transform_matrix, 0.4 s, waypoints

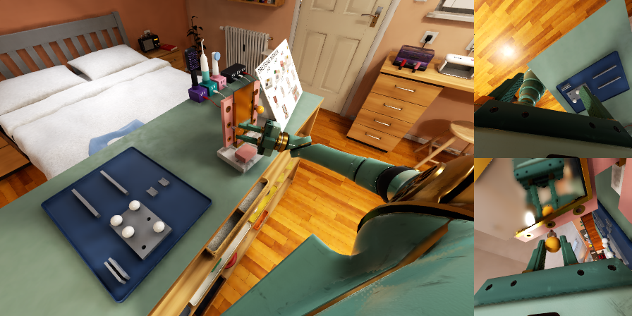R 517 -352 166, 70 69 19, -7 33 -94, 28. L 371 369 393, 1 0 -100, 87 -50 0, 110. Base. Head -36 47. Camera 116 -47 577, 55 -40 -73, -59 -81 0
right matrix: 0.710 -0.072 0.700 0.517 -0.644 0.335 0.688 -0.352 -0.284 -0.940 0.192 0.166; gripper: 0.028
left matrix: 0.496 0.868 0.006 0.371 0.868 -0.496 0.004 0.369 0.006 0.003 -1.000 0.393; gripper: 0.110
base: 0.000 0.000 0.000
head: -0.627 0.821

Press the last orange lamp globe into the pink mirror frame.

right matrix: 0.707 -0.083 0.702 0.533 -0.644 0.333 0.688 -0.349 -0.292 -0.939 0.182 0.166; gripper: 0.000
left matrix: 0.496 0.868 0.006 0.370 0.868 -0.496 0.004 0.369 0.006 0.003 -1.000 0.393
